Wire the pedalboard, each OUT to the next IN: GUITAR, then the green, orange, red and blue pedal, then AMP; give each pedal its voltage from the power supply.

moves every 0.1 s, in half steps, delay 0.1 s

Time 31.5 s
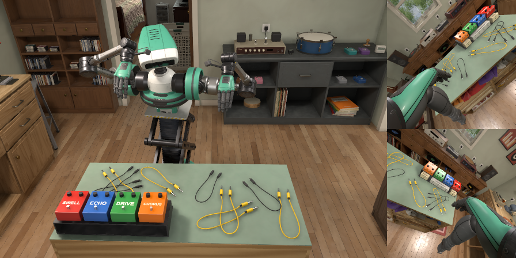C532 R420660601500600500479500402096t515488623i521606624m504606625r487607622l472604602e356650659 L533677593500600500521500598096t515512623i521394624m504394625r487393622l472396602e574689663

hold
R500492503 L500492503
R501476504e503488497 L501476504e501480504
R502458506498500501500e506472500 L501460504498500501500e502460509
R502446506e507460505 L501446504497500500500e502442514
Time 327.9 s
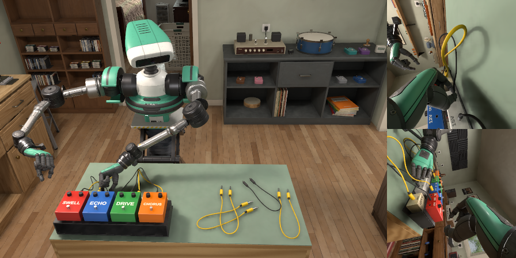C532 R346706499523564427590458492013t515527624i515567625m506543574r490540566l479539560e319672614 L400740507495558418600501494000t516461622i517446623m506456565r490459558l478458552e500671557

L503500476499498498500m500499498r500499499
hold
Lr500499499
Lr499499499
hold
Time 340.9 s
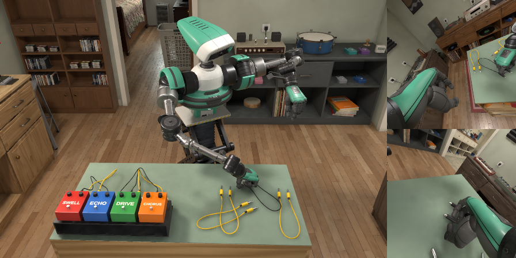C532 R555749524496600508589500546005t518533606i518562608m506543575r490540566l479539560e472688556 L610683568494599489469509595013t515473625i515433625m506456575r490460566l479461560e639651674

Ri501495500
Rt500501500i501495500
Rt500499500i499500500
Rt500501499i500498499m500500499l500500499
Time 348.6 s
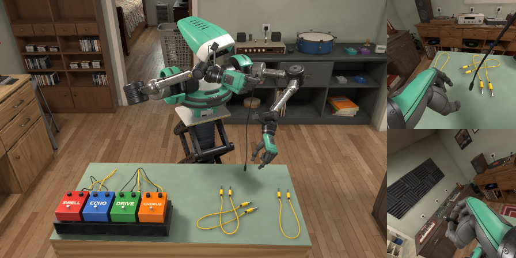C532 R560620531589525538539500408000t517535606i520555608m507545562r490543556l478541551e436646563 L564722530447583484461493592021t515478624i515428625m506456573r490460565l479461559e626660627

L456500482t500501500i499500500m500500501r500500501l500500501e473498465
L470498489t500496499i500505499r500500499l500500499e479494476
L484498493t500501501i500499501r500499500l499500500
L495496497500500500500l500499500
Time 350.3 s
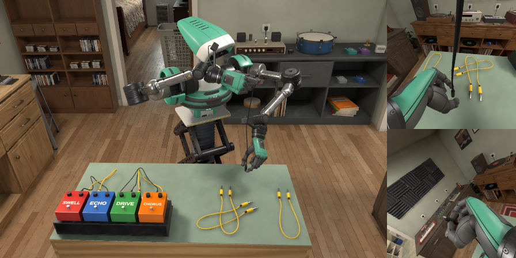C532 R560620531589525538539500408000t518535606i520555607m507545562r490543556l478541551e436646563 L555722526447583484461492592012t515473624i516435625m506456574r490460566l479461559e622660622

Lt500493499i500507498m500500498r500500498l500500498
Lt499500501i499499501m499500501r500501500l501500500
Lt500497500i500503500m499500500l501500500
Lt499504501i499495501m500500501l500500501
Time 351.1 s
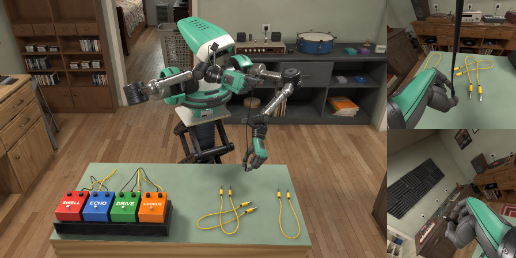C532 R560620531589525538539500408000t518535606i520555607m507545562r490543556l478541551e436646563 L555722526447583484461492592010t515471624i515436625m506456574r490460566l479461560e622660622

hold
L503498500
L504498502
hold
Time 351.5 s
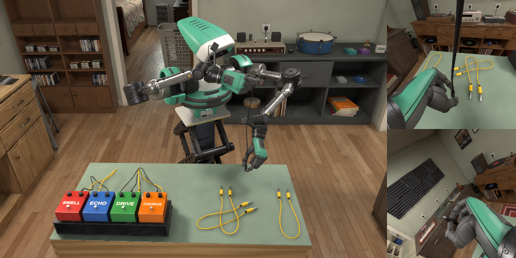C532 R560620531589525538539500408000t518535606i520555607m507545562r490543556l478541551e436646563 L555722526447583484461492592010t515471624i515436625m506456574r490460566l479461560e622660622

hold
L500500500
hold
Lt500498500i500502500
Lt500495500i500504500
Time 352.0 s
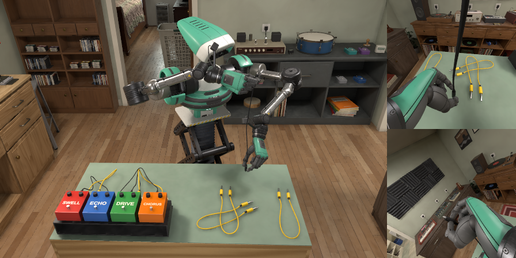C532 R560620531589525538539500408000t518535606i520555607m507545562r490543556l478541551e436646563 L556722526447583484461492592010t515471624i515436625m506456574r490460566l479461560e622660622

Li500505500
Lt500496500i500505500
Lt500496500i500505500
Li501505500
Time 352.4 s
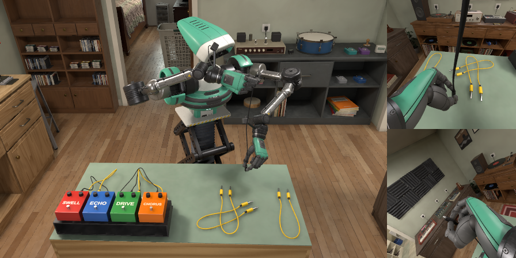C532 R560620531589525538539500408000t518535606i520555607m507545562r490543556l478541551e436646563 L556722526447583484461492592002t515466624i516441626m506456574r490460566l479461560e622660622

Lt501500500i500502500
Lt501495498i501506497m500500499r500499499l500500499
Lt501489496i502511495m500500497r500500497l501500497
Lt501485495i502513495
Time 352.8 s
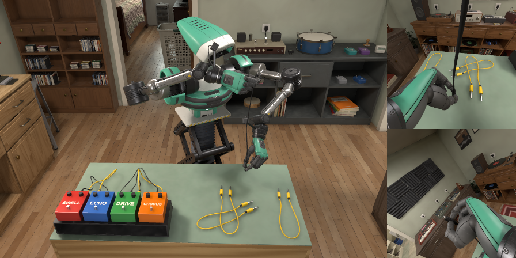C532 R560620531589525538539500408000t518535606i520555607m507545562r490543556l478541551e436646563 L556722526447583484461492592001t515466624i516444625m506456573r490460565l478461559e622660622

Lm500500497r500500497l501499497
Lt501487496m500500497r500500497l501500497
Lm500500497r500500497l500500498
R497500500 Lm500500497r500500497l500500498
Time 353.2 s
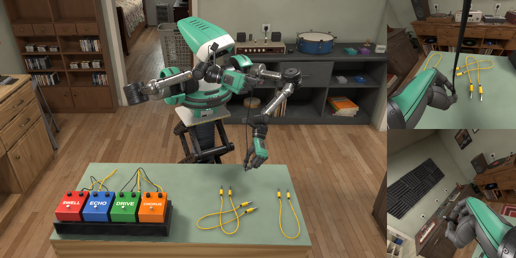C532 R560620531589525538539500408000t518535606i520555607m507545562r490543556l478541551e436646563 L556722526447583484461492592000t515464624i516444625m506456570r490460562l479460556e622660622

R486514502500500503500
R470530502498500507500 L501496502500502497500m500500497r500499498l500499498
R453548503496500508500 L504486505502508493500
R441562505495500510500e447524524 L511472509504514486500m500500497r500499498l500499498
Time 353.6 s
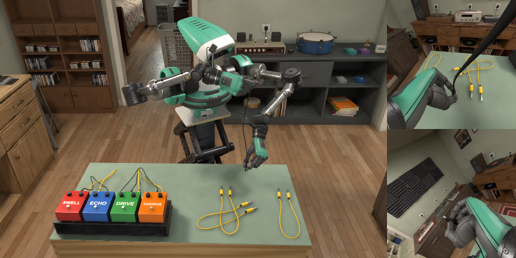C532 R556625531588528537539500408000t518535606i520555607m507545562r490543556l478541551e431650564 L556722527448584485462493592000t515465624i516444625m507456566r490460558l479460553e622659622

R444566503495500510500 L520452514506524474500
R456560501495500510500 L527436522510534463500
R472552501498498510500 L529428528509540458500m500499499r499499499l500499499
R484538500498498507500 L529426531505542456500
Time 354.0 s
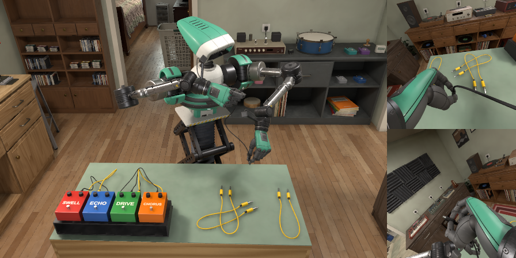C532 R545638531586535536539499408000t519535606i520555607m507545562r490543556l478541551e422655569 L561711531465594499479494598000t515465624i516444625m507456564r491459557l478459551e622649625

R493532501498500504500 L530426529502542456500
R496528501498500504500 L529426528499542456500r500498499e494454518
R496526501498500504500 L529426528495542457500
R494524500498500504500 L529428528492540457500
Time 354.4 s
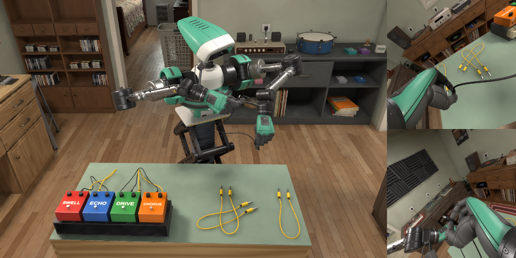C532 R544645531585538536539500408000t519535606i520555607m507545562r490543556l478541551e420656570 L568698536493600505505495600000t515464624i516444625m507455563r490458556l478458551e622642628

R496524501498500504500 L530430529491540458500
R497526503 L530430529488540458500
R497528503498500504500 L530430529483542459500
R496528501 L530430532480542462500e518480553
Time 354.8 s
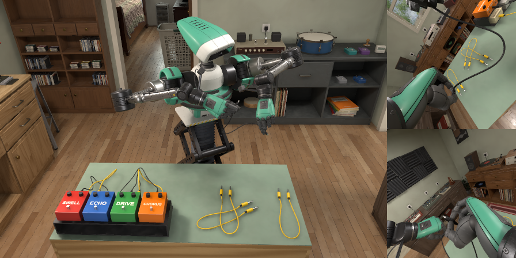C532 R543650531584541536539500408000t519535606i520555607m507545562r490543556l478541551e419658571 L575683542525597495533497594000t515464624i516444625m507455563r490457555l478458551e623636635

R496526501498500504500 L531430534477540464500e523486561
R497526503498500504500 L533430535476540465500
R498526501498500504500 L537434537473540468500
R497526500500500503500 L540436537471540469500
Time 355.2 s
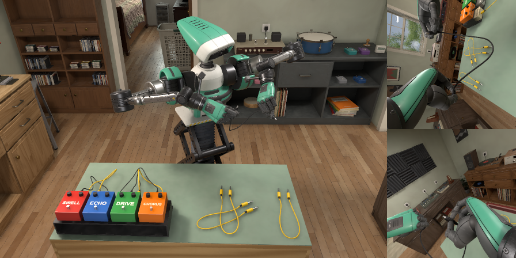C532 R542657531583544535539500408000t519535606i520555607m507545562r490543556l478541551e417660572 L583665549546582465562499578000t515464624i516444625m507455563r490457555l478458551e630635651

R498524501500500503500 L537440534472536474500
R497522503498500504500 L530444529473532478500
R498518501 L522454523477526483500
R499514498 L519468516482520489500
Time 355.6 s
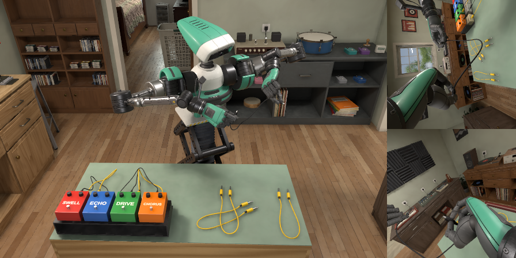C532 R541662531582546535539500408000t519535606i520555607m507545562r490543556l478541551e417661572 L590654554547565440579500562000t515464624i516444625m507455563r490457555l478458551e635640663

L509484508
hold
L500498500500500500500
hold
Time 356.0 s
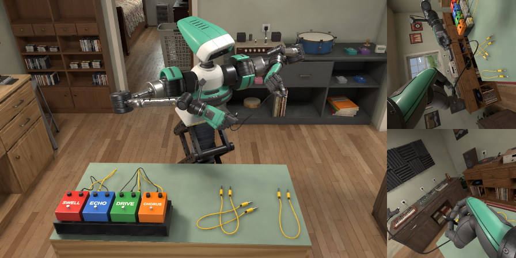C532 R541664531582546535539500408000t519535606i520555607m507545562r490543556l478541551e417661572 L592649556545557431584500555000t515464624i516444625m507455563r490457555l478458551e636644667

hold
Rt502507497 L500500500
Lt502487495
hold
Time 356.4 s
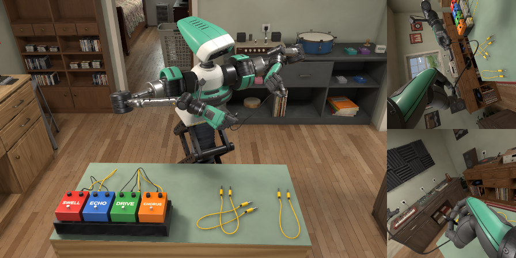C532 R541664531582546534539500408000t519535606i520555607m507545562r490543556l478541551e417661572 L592649556545557431584500554000t515464624i516444625m507455563r490457555l478458551e636644668

hold
hold
hold
hold
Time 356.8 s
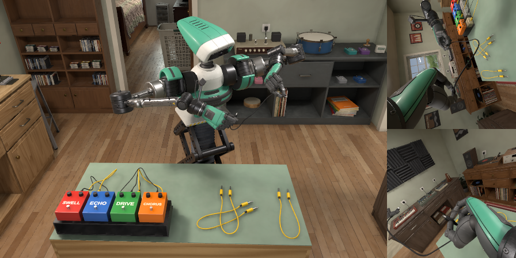C532 R541664531582546534539500408000t520535606i520555607m507545562r490543556l478541551e417661572 L592649556545557431584500555000t515464623i516444625m507455563r490457555l478458551e636644667

hold
B500500498
B500496490
B501491475
R494500500500500500500 B501485460
B500480447
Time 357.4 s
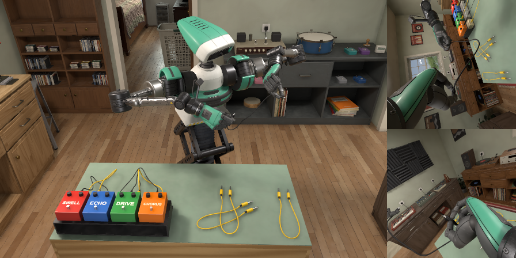C532 R534664529583547530534500406000t520535606i520555607m507545562r490543556l478541551e408661577 L586649551541557429587501550000t515464623i516444625m507455563r490457555l478458551e634644657

B500475437
B500473431
B500473429
B500474430
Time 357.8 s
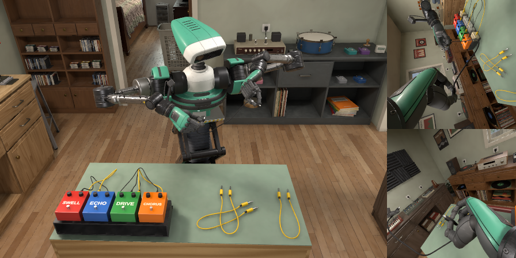C532 R498664523587546514516500401000t520535606i520555607m507545562r490543556l478541551e384661595 L554649535527557423594500533000t515464623i516444625m507455563r490457555l478458551e621644630

B501476436
B501479446
B500484458
B500490473
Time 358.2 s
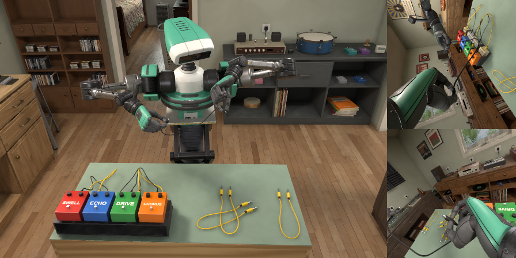C532 R465664524589546499498500400000t520535606i520555607m507545562r490543556l478541551e367661614 L522649526513557419599500516000t515464623i516444625m507455563r490457555l478458551e607644609

hold
R508498501
hold
hold
